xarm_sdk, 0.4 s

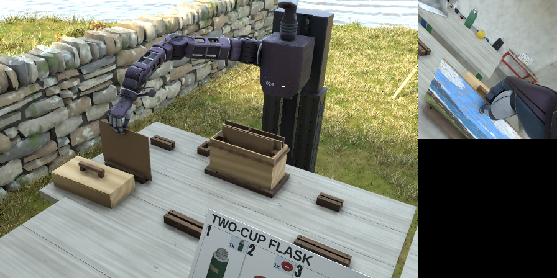R 656 -358 184, 8 0 -100, 100 3 8, 0, tips 13 34 104, 17 44 105, 4 43 105, -11 43 102, -24 42 92. Base. Camera 1618 580 893, -75 -45 -49, -52 85 1
arm.set_servo_cartesian([655.5, -358.3, 184.1, 175.5, 0.0, 91.5])
arm.set_gripper_position(0)
arm.move_thumb(13.1, 33.8, 104.4)
arm.move_index(17.3, 44.0, 104.8)
arm.move_middle(3.7, 43.5, 105.4)
arm.move_ring(-10.8, 43.1, 101.7)
arm.move_little(-23.8, 42.2, 92.4)
base.move(0.0, 0.0, 0.0)

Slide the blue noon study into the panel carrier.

arm.set_servo_cartesian([654.4, -357.3, 226.5, 175.3, -0.1, 91.0])
arm.move_thumb(20.5, 76.8, 72.6)
arm.move_index(16.0, 21.3, 91.0)
arm.move_middle(4.6, 30.1, 97.5)
arm.move_ring(-9.7, 37.5, 99.0)
arm.move_little(-22.0, 38.7, 91.1)
